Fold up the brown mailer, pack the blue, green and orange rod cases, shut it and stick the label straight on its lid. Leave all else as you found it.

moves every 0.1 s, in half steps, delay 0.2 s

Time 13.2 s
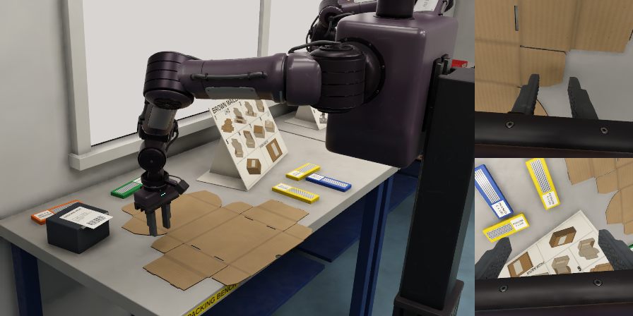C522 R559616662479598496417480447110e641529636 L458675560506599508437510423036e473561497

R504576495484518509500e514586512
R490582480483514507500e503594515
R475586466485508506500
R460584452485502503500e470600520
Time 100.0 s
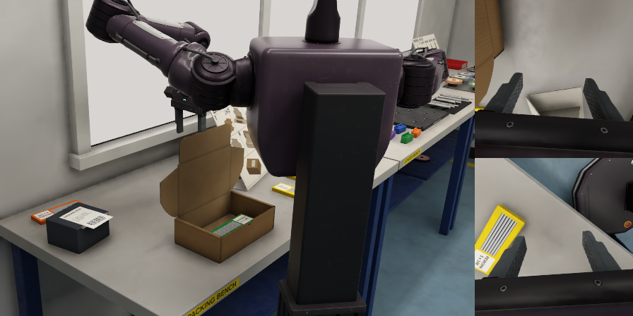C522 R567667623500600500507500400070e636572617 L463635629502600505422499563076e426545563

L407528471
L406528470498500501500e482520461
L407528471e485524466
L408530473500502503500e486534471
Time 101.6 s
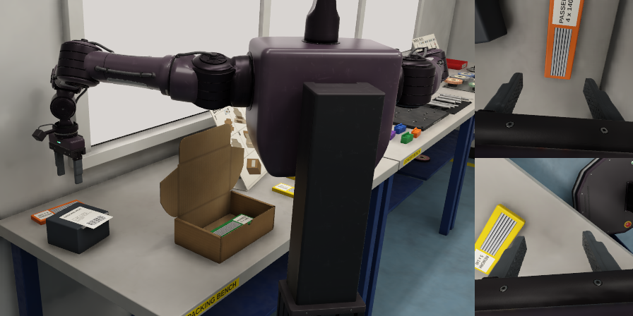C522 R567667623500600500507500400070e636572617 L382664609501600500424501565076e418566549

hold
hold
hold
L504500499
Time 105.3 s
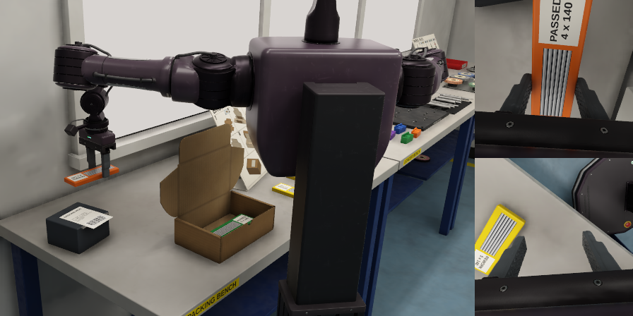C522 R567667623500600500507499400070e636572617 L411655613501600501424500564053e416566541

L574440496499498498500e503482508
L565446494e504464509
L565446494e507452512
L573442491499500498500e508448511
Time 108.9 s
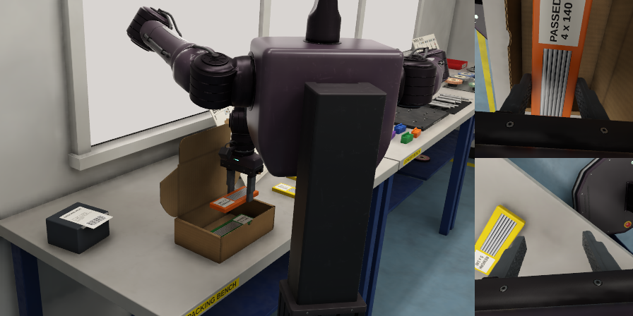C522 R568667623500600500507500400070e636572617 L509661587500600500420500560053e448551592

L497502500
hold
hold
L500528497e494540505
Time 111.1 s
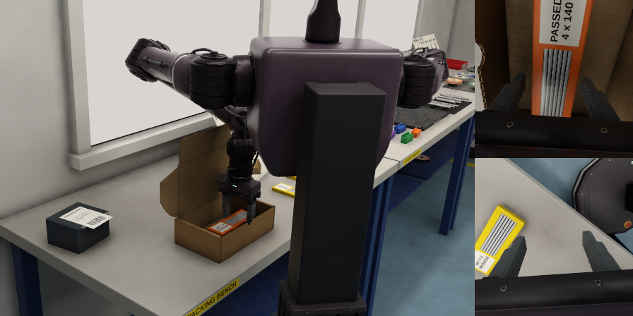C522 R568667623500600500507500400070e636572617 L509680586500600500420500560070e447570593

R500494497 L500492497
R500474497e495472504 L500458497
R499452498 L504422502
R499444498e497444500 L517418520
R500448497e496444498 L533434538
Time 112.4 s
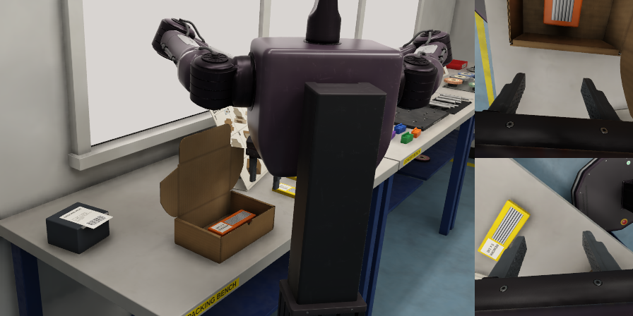C522 R568655623500600499507499400070e636560616 L530659609500600499420500560070e465557602

L482482407
L480482405e488490494
L482482407
L485484415
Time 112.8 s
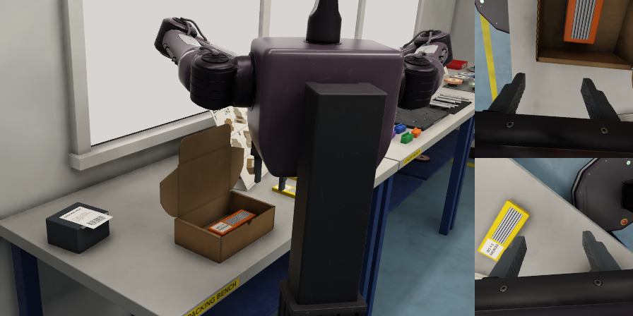C522 R568655623500600500507500400070e636560616 L529656593500600500420500560070e462556601

L491492450
L495498484
hold
hold
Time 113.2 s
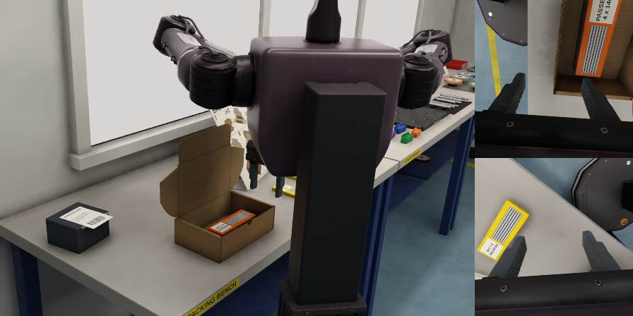C522 R568655623500600500507500400070e636560616 L526653579500600500420500560070e462556601

hold
L500498497
R498498497
hold
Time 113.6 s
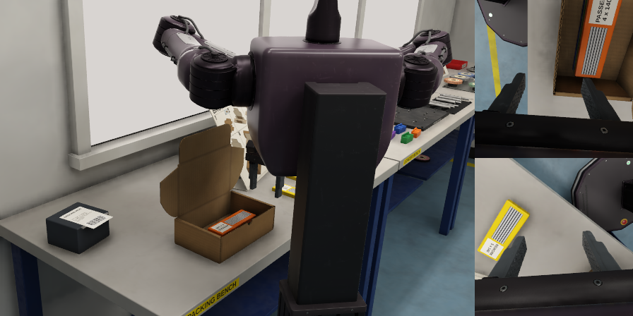C522 R568655623500600500507500400070e636560616 L526653579500600500420500560070e462556601

hold
hold
B499499502
B496498509
B492495519
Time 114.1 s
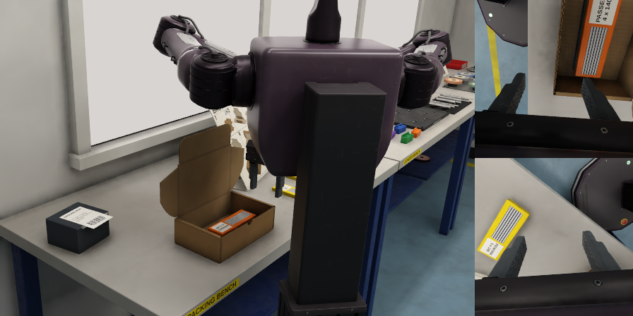C522 R567655623500600500508500400070e635560617 L526653579500600500420500560070e463556601

B487492528
B483490538
B480488546
B477485553
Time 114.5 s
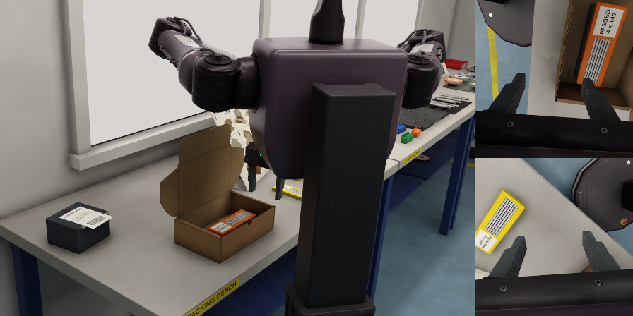C522 R563655620500600500516499401070e631559619 L525653572500600500415500553070e461556588

B474483560
B471481566
B469480571
B468479575
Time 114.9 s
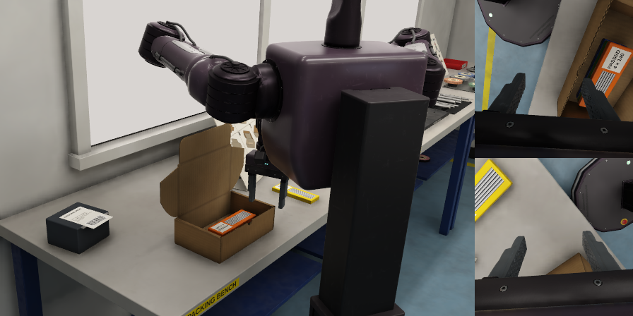C522 R554655611500600500534500406070e622559622 L526653557500600500407500537070e460556561

B468478577
B467477577
B467477578
B468478576
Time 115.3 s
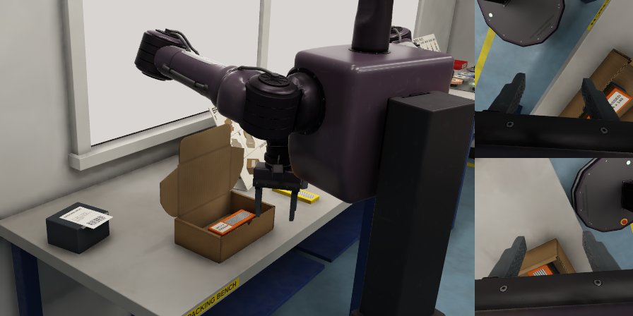C522 R546655597500600500555500417070e609560625 L532653538500600500401500514070e466556527

B469479573
B470481570
B472482565
B474484559
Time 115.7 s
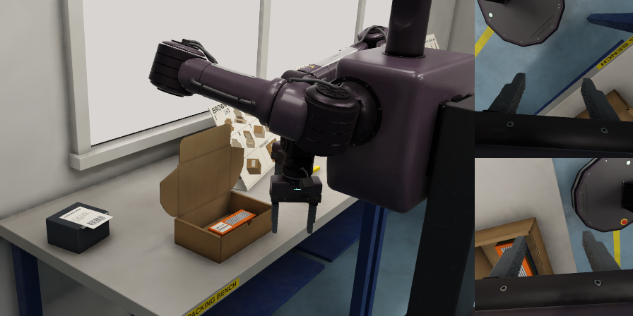C522 R542655583500600500573500431070e596560624 L541653522500600500400500491070e479556495

B478486551
B481488544
B485490535
B489493526
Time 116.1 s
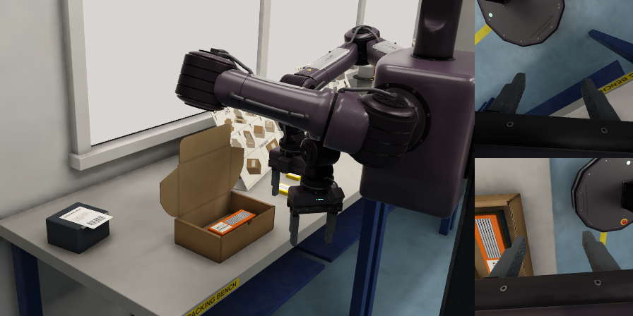C522 R541655571500600500584500446070e588560621 L551653511500600500404500473070e493556475

B493496517
hold
hold
hold
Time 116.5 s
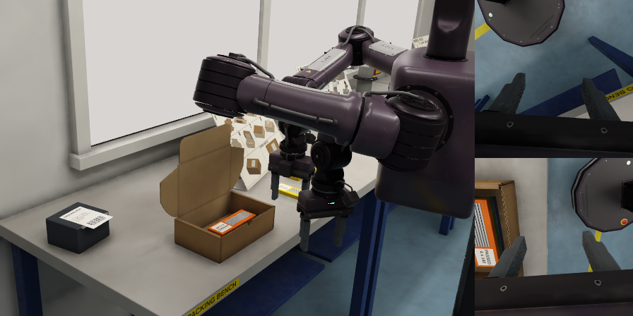C522 R541655568500600500586500449070e585560620 L553653509500600500405500469070e499556469

hold
hold
R486480535495502504466e527476510 L465484513508510494466
R467464574490504507500e559464524 L425468530517522490500
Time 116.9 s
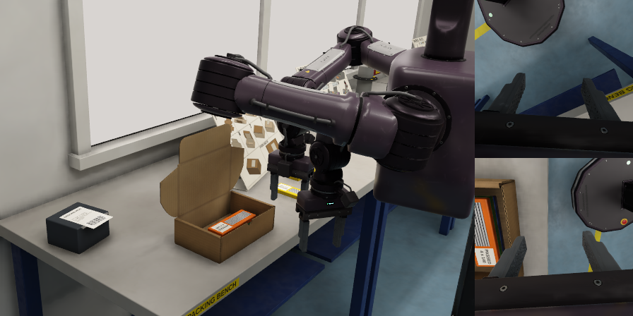C522 R540654569500600499586499449070e585560620 L552653510501600500404501471070e498556470

R458458585490504510500 L408462537522526489500
R458460585490504510500 L411464538520524490500
R459458587489506508500 L411464538520524490500
R462458587489506508500 L413464537521526492500e511496440
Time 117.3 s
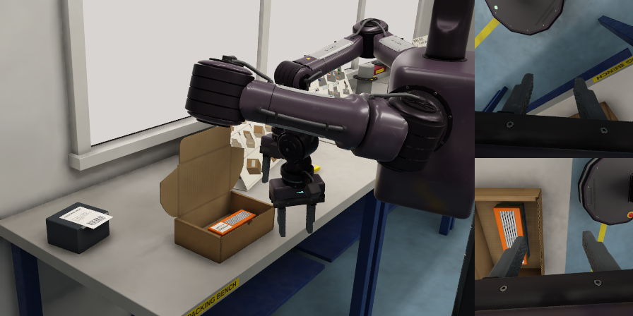C522 R532647586494599492584501446056e598555625 L534646517510599513401511487036e498553445

R461458586490504510500 L413462537522524493500e511494460
R461458586490504510500 L413462537522524493500e507498475
R461458586489506508500 L413462537522524493500e502502489
R461458586489506508500 L413462537524522495500
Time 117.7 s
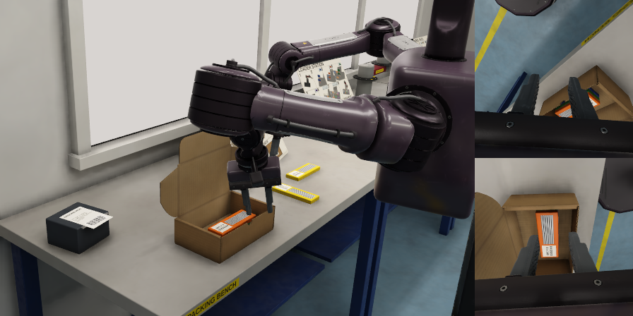C522 R523637606487598483582502443036e604554626 L514637526520594526402518509036e500553435

R460458584489504508500 L413462537526522496500
R465462578490504507500 L414464535526522496500e497492522
R479476545 L414462535526522498500e495488534
R497490512500502503500 L416460537527522500500
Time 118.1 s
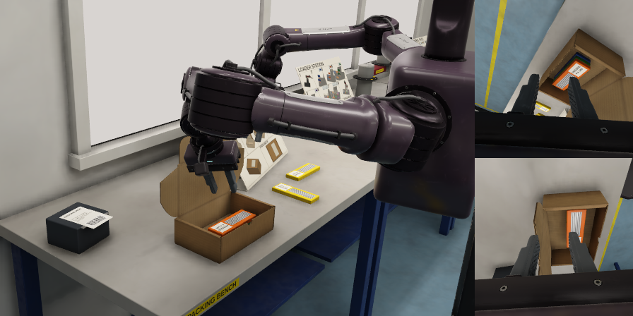C522 R514629625481595475580501440036e601552625 L494629534530587539406519529036e499552436

R503498498 L424462548527520500500
L434462563527518500500
L453466581527518500500
L467470594527518500500
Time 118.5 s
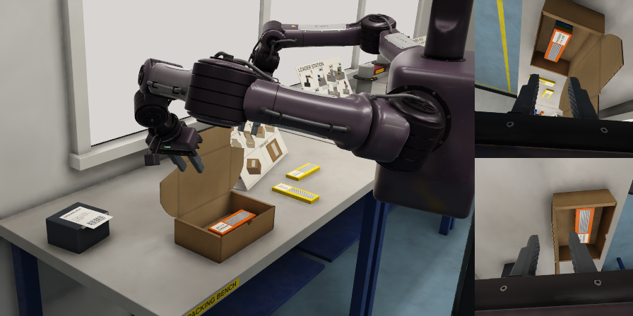C522 R513627627479594475580502440036e600552625 L476621546538577551413511547036e498552448

L475470598528516502500
L479470590527514503500
L490482554517508503500
R504496495
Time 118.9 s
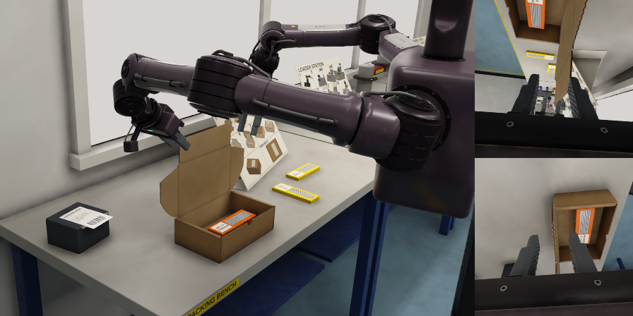C522 R513628627479595475580501439036e600552625 L469614567545566560420500560036e498555468

hold
hold
L504498495502500499500
hold
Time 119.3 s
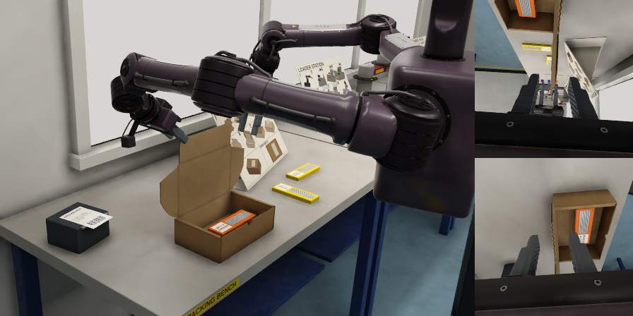C522 R513627627479595475580502440036e601552625 L469613569545565562420498561036e499556470

R500502500
hold
hold
hold
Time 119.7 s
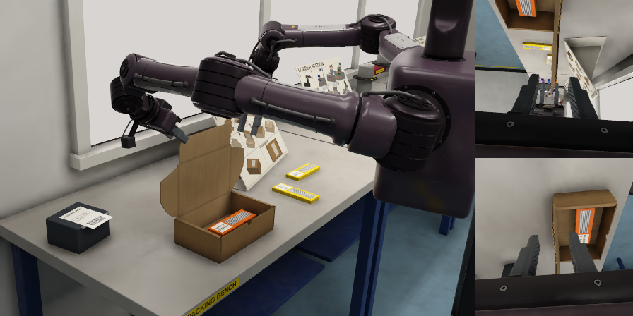C522 R513628627479595475580501440036e600552625 L469613570546564562421498561036e499556470

R502498496 L510510503501500502500
L518522514
L524528522
L523528525500500500497
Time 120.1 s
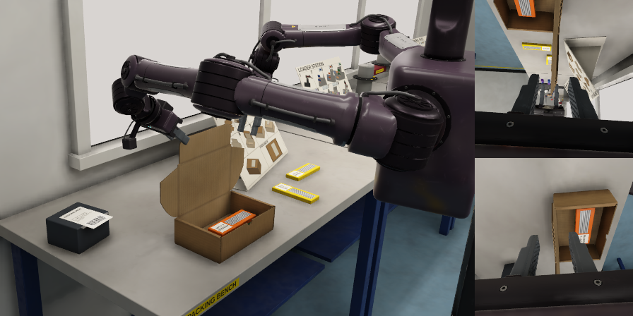C522 R513628627479595475580502440036e600552625 L471616571545564562421497561036e498558471

L522526523
L520524520
L513516511
L506502501501500502497
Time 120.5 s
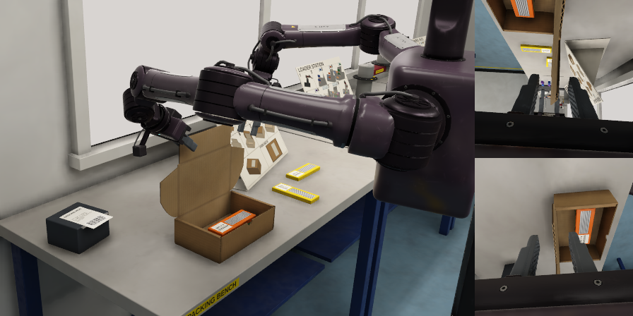C522 R513628627479595475580501440036e600552625 L475622578546564562421498561033e499562474

hold
L502498493500500500497
hold
L502498496500500500497
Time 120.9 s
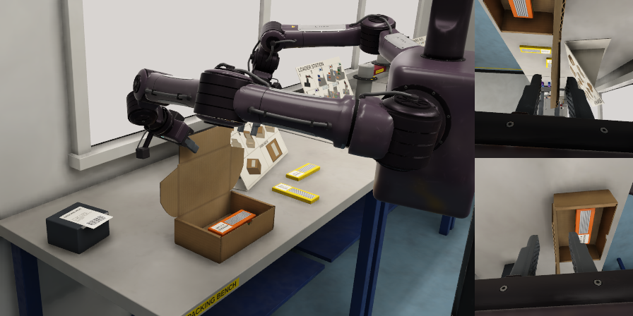C522 R513628627479595475580501440036e600552625 L476623578545564562421497561027e499562475

L503498498
L503498498500500500497
hold
L504498495500500500497
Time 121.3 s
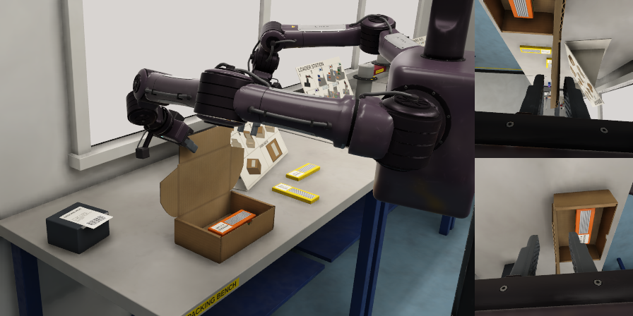C522 R513628627479595475580501440036e600552625 L476623578545564562421497561021e499562475

hold
L502498496500500500497
hold
L504500495500500500497
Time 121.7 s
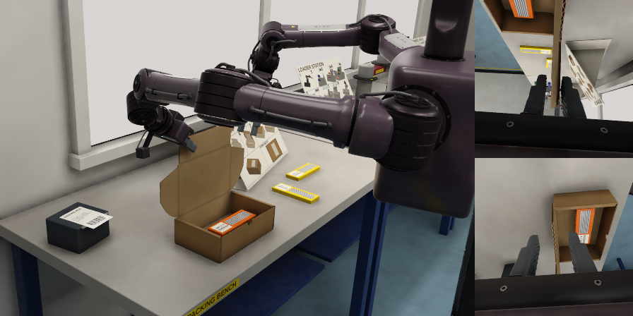C522 R513628627479595475580501440036e600552625 L476623578545565561421497561015e499562475

L504500495504498502500
L507500490512500513497
L512500486518500524500
L514500485521500529497
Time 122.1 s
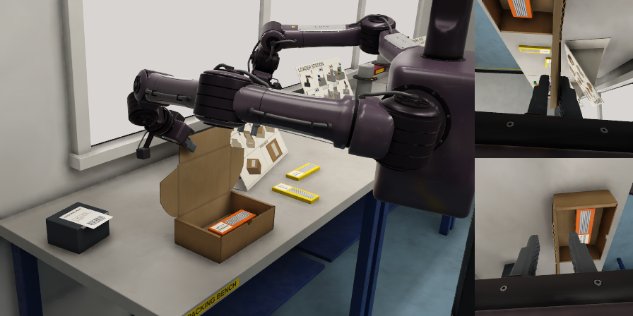C522 R513628627479594475580501440036e600552625 L476623578542564564421491561008e498562471

L515500487523500528500e491510440
L512500489523500528500
L512502489524500530500
L510502490524500530497
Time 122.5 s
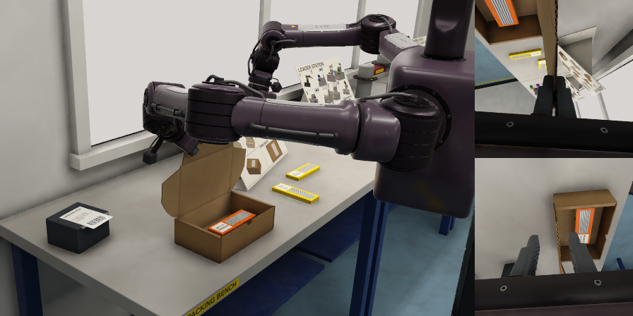C522 R513628627479595475580501440036e600552625 L479624575527560575427462557004e496564456

L512504489524500530500
L510504490524500530500
L512504489524500530500
L510504490524500530500
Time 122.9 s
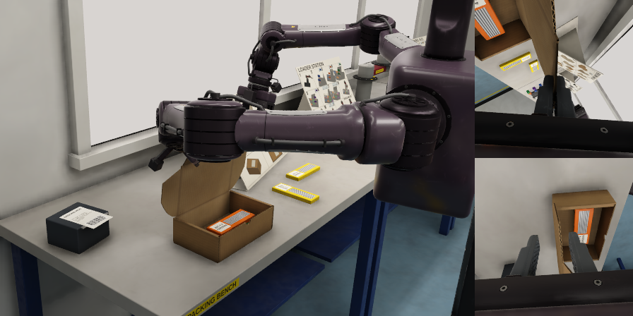C522 R513628627479595475580501440036e600552625 L482625573515551585438438548002e496568445

L510504490524498530507e506522474
L510506490524498530500e505520479
L510506490524500530500e505528484
L509506491524500530500e506536488
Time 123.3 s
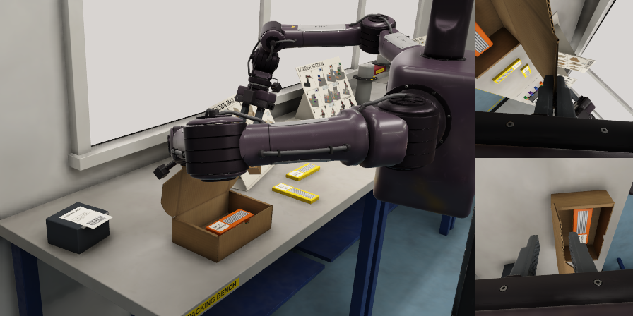C522 R513628627479595475580501440036e600552625 L484627572506540592452421537002e497573438

L509506491524500530500e505532494
L509508491524500530500
L507508492524500530500
L508510494524500530500
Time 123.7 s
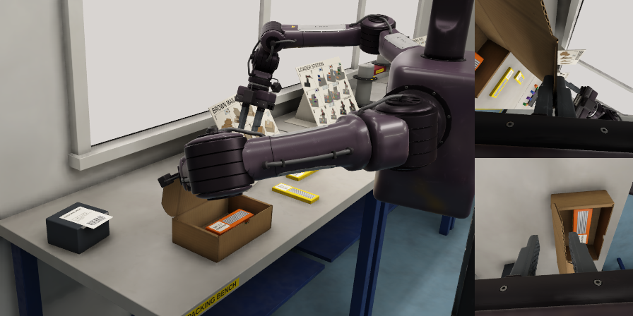C522 R513628627479595475580501440036e600552625 L485629571499524597471407523003e499579435

L508510494524500530500
L506510495524502530500
L506510495524502530500
L506510495524500530500
